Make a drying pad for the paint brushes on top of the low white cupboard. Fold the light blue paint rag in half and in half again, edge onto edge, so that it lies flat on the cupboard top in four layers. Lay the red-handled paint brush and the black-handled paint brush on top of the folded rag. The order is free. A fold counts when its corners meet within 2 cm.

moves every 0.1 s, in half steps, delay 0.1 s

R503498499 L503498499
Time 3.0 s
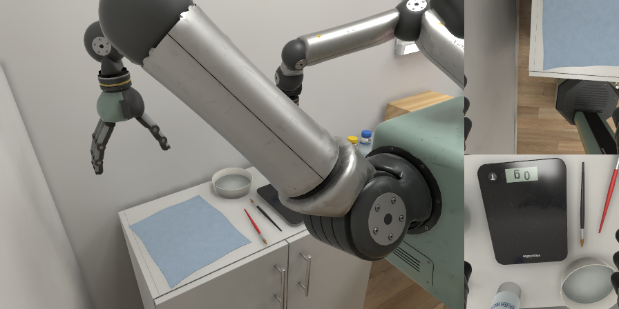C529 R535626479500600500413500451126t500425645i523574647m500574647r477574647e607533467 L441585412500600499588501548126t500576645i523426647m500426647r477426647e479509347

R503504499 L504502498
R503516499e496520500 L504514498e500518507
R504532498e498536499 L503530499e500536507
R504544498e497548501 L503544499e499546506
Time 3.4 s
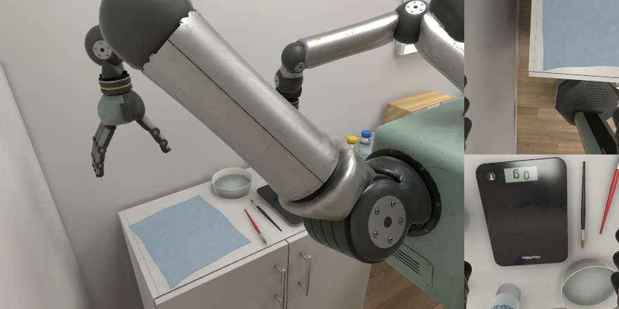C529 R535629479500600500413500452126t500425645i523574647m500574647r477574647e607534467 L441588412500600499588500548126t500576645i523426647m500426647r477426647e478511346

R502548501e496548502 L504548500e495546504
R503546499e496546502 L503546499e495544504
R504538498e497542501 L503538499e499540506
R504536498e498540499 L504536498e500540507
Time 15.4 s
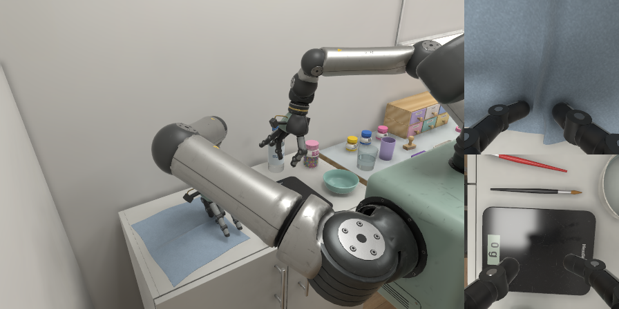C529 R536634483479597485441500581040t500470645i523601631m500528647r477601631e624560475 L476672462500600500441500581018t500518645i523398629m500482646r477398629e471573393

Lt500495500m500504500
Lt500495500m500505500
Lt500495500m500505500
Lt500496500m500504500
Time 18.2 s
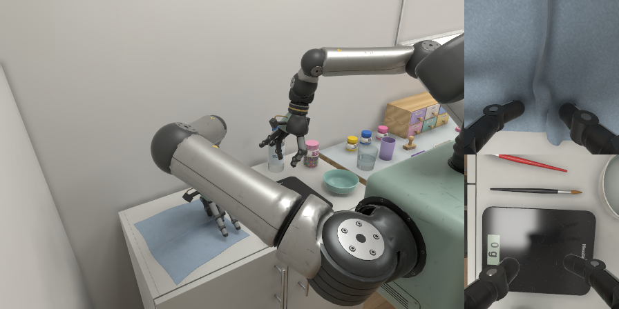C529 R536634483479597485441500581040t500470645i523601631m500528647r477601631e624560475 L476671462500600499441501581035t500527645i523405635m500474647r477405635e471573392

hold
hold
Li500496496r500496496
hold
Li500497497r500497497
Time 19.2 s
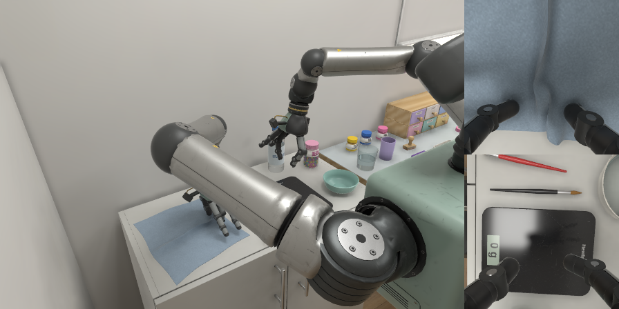C529 R535634483479596484441500581040t500470645i523601631m500528647r477601631e624560475 L476670462500600499441501581040t500530645i523400632m500472647r477400632e471572392

R433520495497500505500 L492416490e510454487
R426524495496500507500 L472420476
R421524495495500509500 L446444458
R421524492496500507500 L426470444
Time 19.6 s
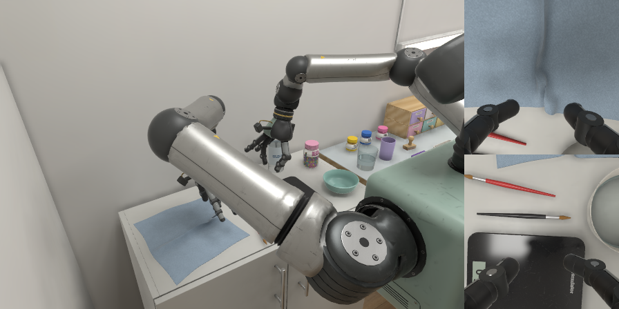C529 R521638482475595481441501581040t500470645i523601631m500528647r477601631e612564473 L473654459500600500441501581040t500530645i523400632m500472647r477400632e471563387

R421524488499500506500 L420482440
R425522478499500506500 L420486440
R429520471497500505500 L424484440
R433518464 L424484440501500503500e484496457
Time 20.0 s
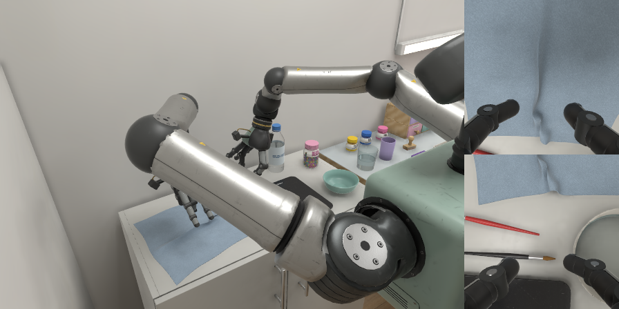C529 R503644479471593478441500581040t500470645i523601631m500528647r477601631e596570468 L456650447501600500441501581040t500530645i523400632m500472647r477400632e465562375

R435518456 L421486441e487494460
R441516455 L426486444
R448514459 L435488449
R459510468e455514454 L448490459
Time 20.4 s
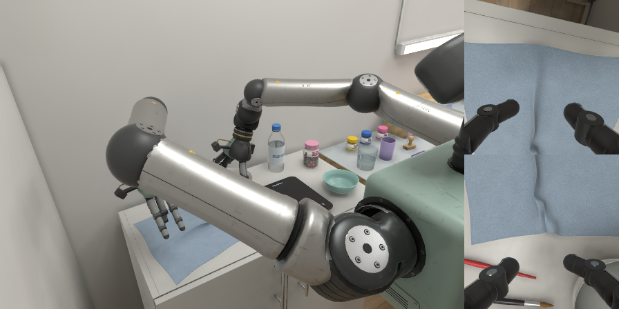C529 R488648471471593477441501581040t500470645i523601631m500528647r477601631e581575457 L439647434501600500441500581040t500530645i523400632m500472647r477400632e461561365

R471508475e468510464 L460490469
R484504484e476512474 L479492480
R496500491e487510487 L493496491
Re492508493
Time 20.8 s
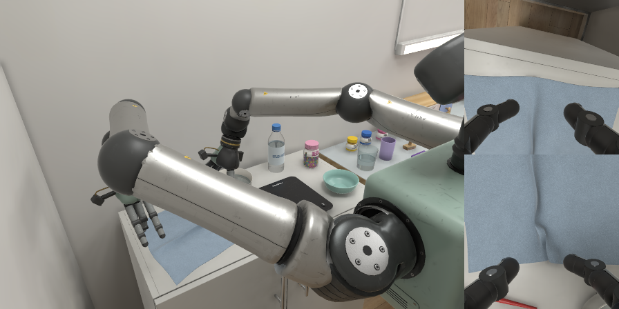C529 R480650465470593478441501581040t500470645i523601631m500528647r477601631e574577449 L429645428501600500441500581040t500530645i523400632m500472647r477400632e460561361

hold
hold
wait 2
R507498497 L505496499
hold
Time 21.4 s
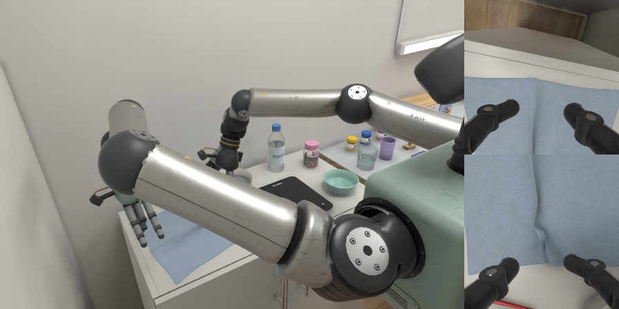C529 R480650465470593478441500581040t500470645i523601631m500528647r477601631e574578449 L429645427500600500441500581040t500530645i523400632m500472647r477400632e460561361

hold
L503498499
hold
R504500498
R500514496
R494528494503500499500
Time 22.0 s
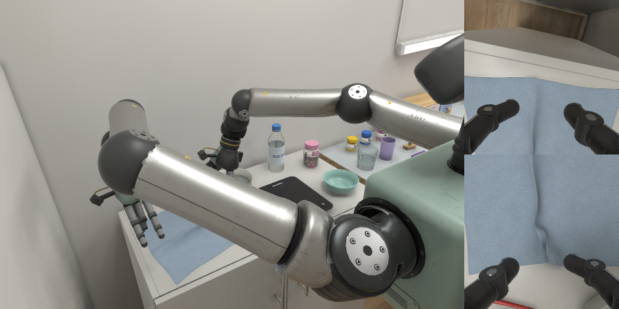C529 R480650465470593478441500581040t500470645i523601631m500528647r477601631e574577449 L429645428500600500441500581040t500530645i523400632m500472647r477400632e460561361

R486544492504502498500e473532472
R485552491504502498500e482522480
R491554492e494516494
R499550497503500499500e497514501
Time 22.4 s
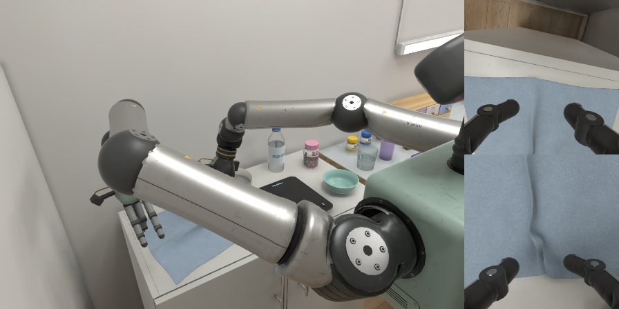C529 R477659464472594480441500581040t500470645i523601631m500528647r477601631e570582446 L429645427500600500441500581040t500530645i523400632m500472647r477400632e460561361

R503544499502500501500e499516502
R504532498e499516502
R505524499e499516502
R505520499e498514499
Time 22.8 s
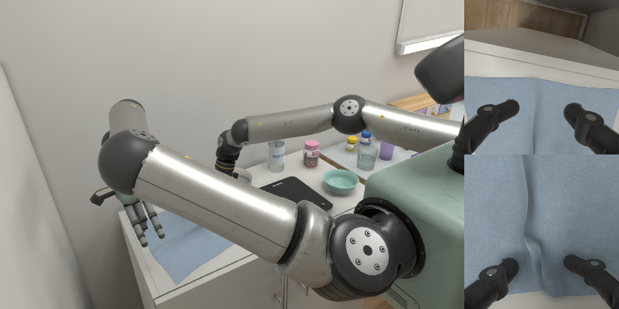C529 R476669463472594480441499581040t500470645i523601631m500528647r477601631e571584447 L429645428500600500441500581040t500530645i523400632m500472647r477400632e460561361

R504514500e497514498
R504508500e495516497
R505508499
hold
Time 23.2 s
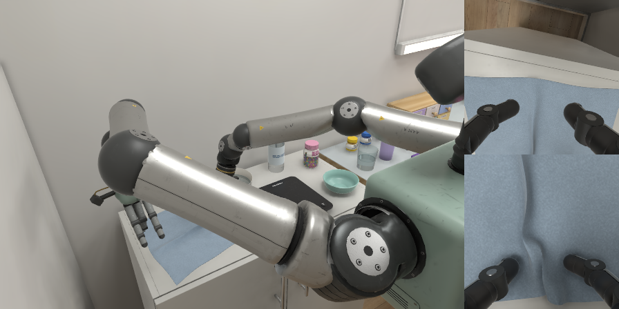C529 R476672463472594480441499581040t500470644i523601631m500528647r477601631e571585447 L429645427500600500441500581040t500530645i523400632m500472647r477400632e460561361

hold
Rt500500501
Rt500501501i500502498m500499500r500502498
R504506500t500504500m500495500
hold
Rt500505500m500495500
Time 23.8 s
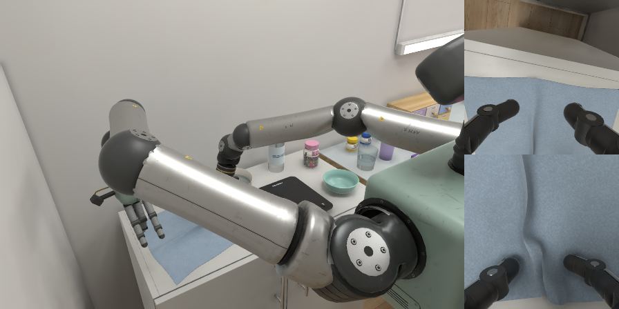C529 R476672463472594480441500581038t500471645i523600631m500527646r477600631e571585447 L429645427500600500441500581040t500530645i523400632m500472647r477400632e460561362

Rm500495500
Rm500495500
Rt500505500m500495500
Rm500495500
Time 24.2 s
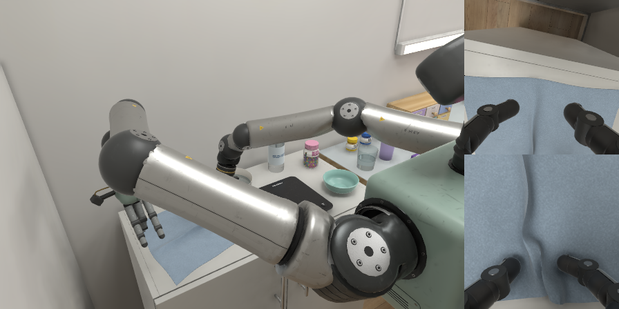C529 R477672463472594480441500581031t500472645i523600631m500521646r477600631e571585447 L429645427500600500441500581040t500530645i523400632m500472647r477400632e460561362

Rt500505500m500495500
R502506501m500495500
Rt500506500m500495500
Rm500495500
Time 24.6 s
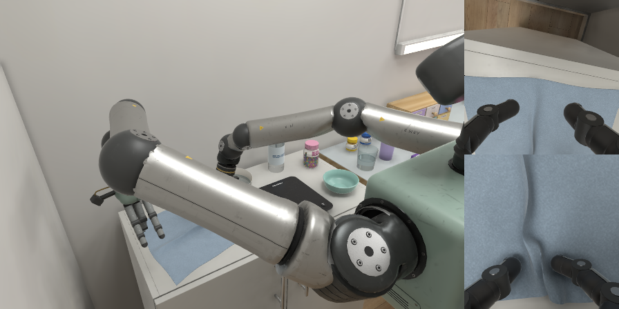C529 R477672463472594480441500581025t500472645i523600631m500515646r477600631e570585447 L429645427500600500441500581040t500530645i523400632m500472647r477400632e460561362

Rm500495500
Rt500506499m500495500
Rt500507499m500495500
Rm500495500
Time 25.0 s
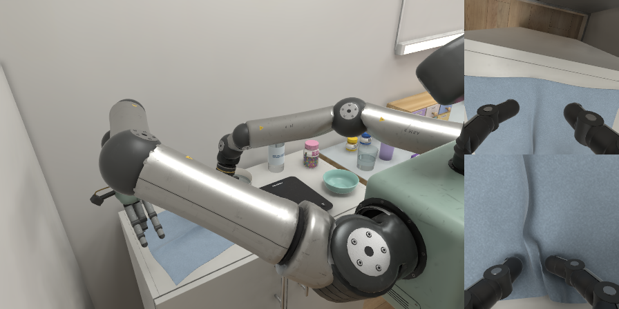C529 R477672463472594480441500581019t500473646i523600631m500510647r477600631e570585447 L429645427500600500441500581040t500530645i523400632m500472647r477400632e460561362

Rm500495500
Rm500495500
Rt500506500m500494500
hold
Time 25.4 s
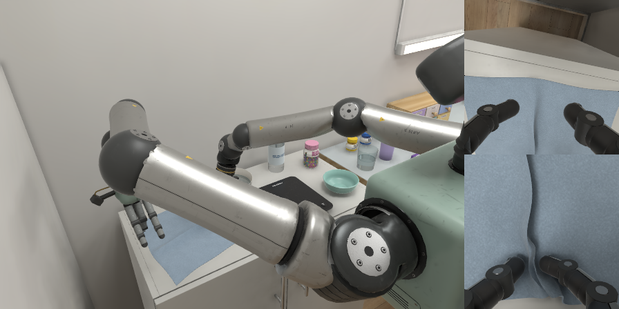C529 R476672463472594480441500581011t500476645i523600631m500505647r477600631e570585447 L429645427500600500441500581040t500530645i523400632m500472647r477400632e460561362

R503504502
R503498502t500507499
R502490501t500507499
R502474501t500506500
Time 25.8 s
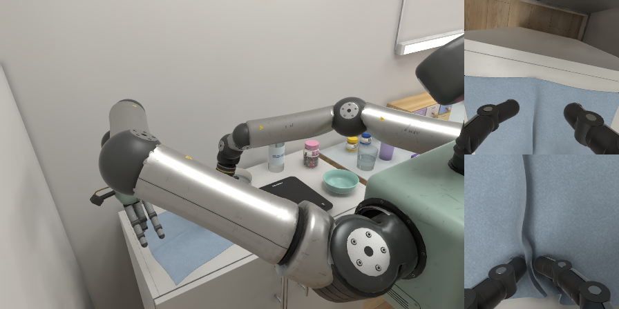C529 R477672463472594480441500581004t500479645i523600631m500501647r477600631e571585447 L429645427500600500441500581040t500530645i523400632m500472647r477400632e460561362

R503460499t500506500
R505462496t500506500e495496492
R505472496t500507499
R504484498t500508499
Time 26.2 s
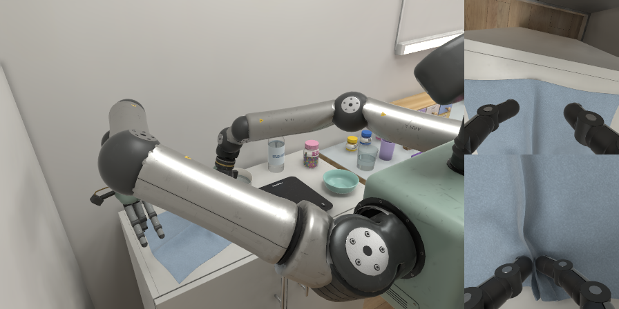C529 R476665463471594481441499581001t500483646i523600631m500502648r477600631e571582447 L429645427500600500441500581040t500530645i523400632m500472647r477400632e460561361

Rt500506499
Rt500509496i500501499m500487494r500501499
Rt500515493i500498501m500478488r500498501
Rt500520490i500495504m500471482r500495504
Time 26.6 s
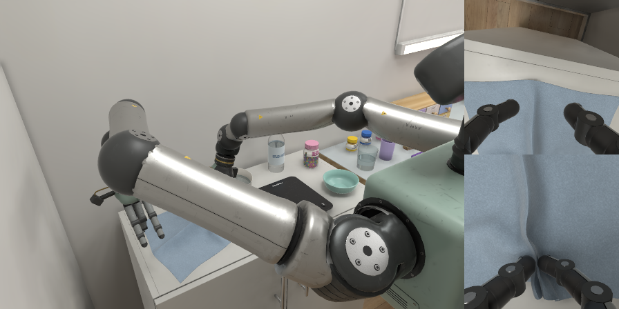C529 R476664463472594481441499581000t500486646i523600632m500504648r477600632e571581447 L429645427500600500441500581040t500530645i523400632m500472647r477400632e460561361

Ri500494505r500494505
Ri500495504r500495504
Ri500497502r500497502
Ri500497502r500497502
hold
Ri500497502r500497502
hold
L508504502
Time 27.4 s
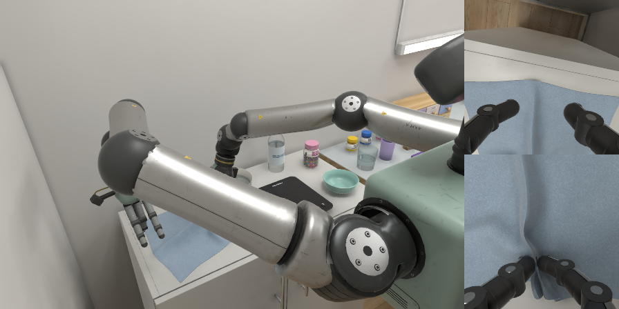C529 R476664463472594481441499581000t500486646i523589640m500503648r477589640e571581447 L429645427500600500441500581040t500530645i523400632m500472647r477400632e460561361

L518518509
L528532515
L537542520
L542546523
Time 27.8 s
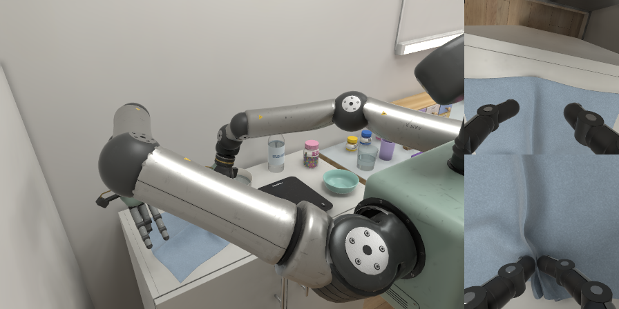C529 R476664463472594481441499581000t500486646i523587641m500503648r477587641e571581447 L432649429500600500441500581040t500530645i523400632m500472647r477400632e460563362

L542550523498500499500
R505498499 L535552519
L522552511
L512548503
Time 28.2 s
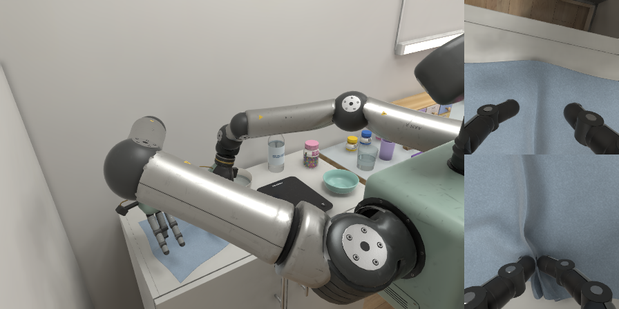C529 R476664463472594481441499581000t500486646i523587641m500503648r477587641e571581447 L440661434501600498441502581040t500530645i523400632m500472647r477400632e459568367

L505540499e498516511
L503530499e498516511
L504522500
L503516499
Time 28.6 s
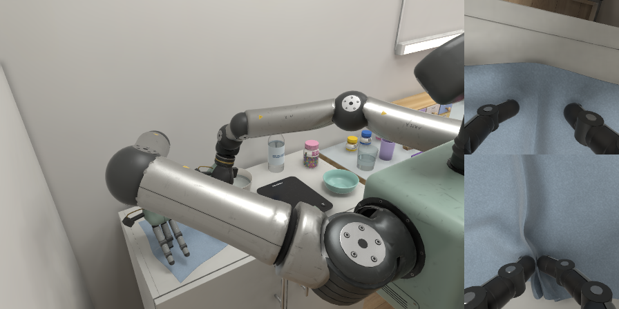C529 R476664463472594481441499581000t500486646i523587641m500503648r477587641e571581447 L441670435501600499441501581040t500530645i523400632m500472647r477400632e459572368

L501510498e496518502
L502508497e496518502
Le498514503
hold
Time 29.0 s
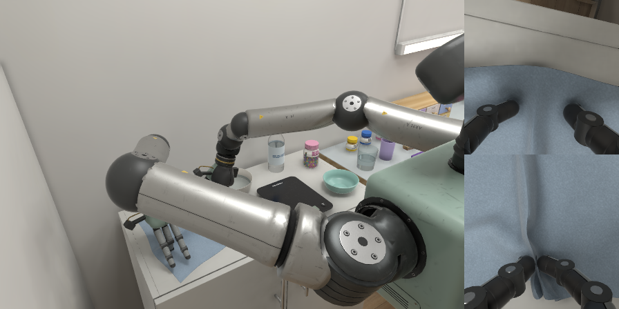C529 R476663463472594481441499581000t500486646i523587641m500503648r477587641e571581447 L441672435500600499441501581040t500529645i523400632m500472646r477400632e458574368

hold
Lt500499501i500497497m500501501r500497497
Lt500496500m500504500
L501506498
Lt500495500m500505500
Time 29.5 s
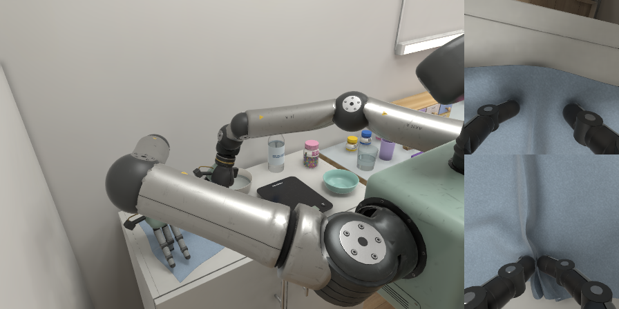C529 R476664463472594481441499581000t500486646i523587641m500503648r477587641e571581447 L441672435500600499441501581037t500528645i523401632m500473646r477401632e458575368

Lm500504500
Lt500496500m500504500
Lt500496500m500504500
Lm500504501
